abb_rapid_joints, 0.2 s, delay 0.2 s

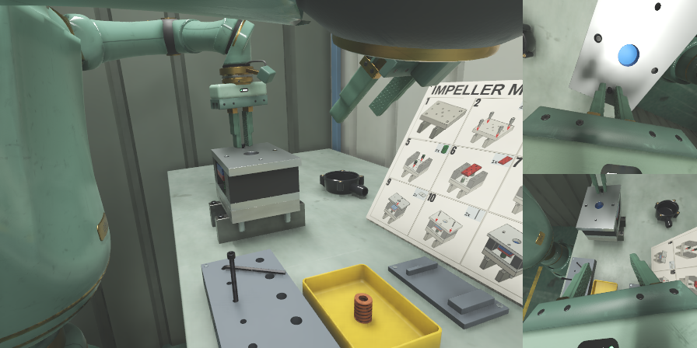R joints 85 40 -67 84 -92 101 84, 510 -117 248, -23 67 -71, 95 32 0, 70. L joints 109 45 -104 120 123 -97 28, 417 179 171, 0 0 -100, -97 -25 0, 16. Torso joints 306. Base. Camera 265 -479 287, 26 92 -27, 95 -29 -7
T_ROB_R: MoveAbsJ [85.3,39.7,-67.4,84.1,-91.9,101.3,83.8], vmax, fine, tool0;
T_ROB_R: g_MoveTo 69.8;
T_ROB_L: MoveAbsJ [109.2,45.3,-103.7,120.3,123.3,-97.4,28.1], vmax, fine, tool0;
T_ROB_L: g_MoveTo 15.8;
Set_torso [305.8];
Set_base [0.0,0.0,0.0];

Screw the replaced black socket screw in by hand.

T_ROB_L: MoveAbsJ [115.6,43.8,-111.3,120.4,123.2,-90.7,73.2], vmax, fine, tool0;
Set_base [0.1,0.2,0.0];
